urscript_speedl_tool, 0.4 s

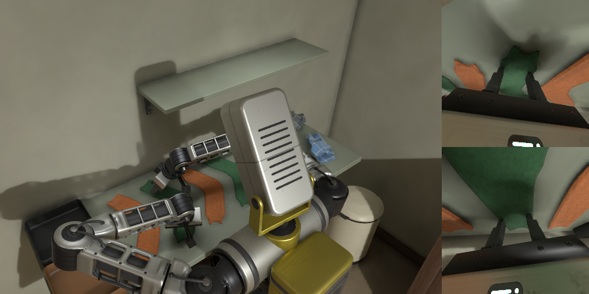R -230 900 953, -48 84 26, -48 0 -88, 44. L -117 900 772, -5 89 45, -99 0 -11, 46. Base. Camera 917, 0 60 80, 100 0 0

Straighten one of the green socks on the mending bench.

speedl(in_tool([0.001, 0.000, 0.001, 0.00, -0.01, 0.00]), a=5) # right
rq_move(167) # right
speedl(in_tool([0.000, 0.000, 0.001, 0.00, -0.01, 0.00]), a=5) # left
rq_move(162) # left
set_base([0.000, 0.000, 0.000])
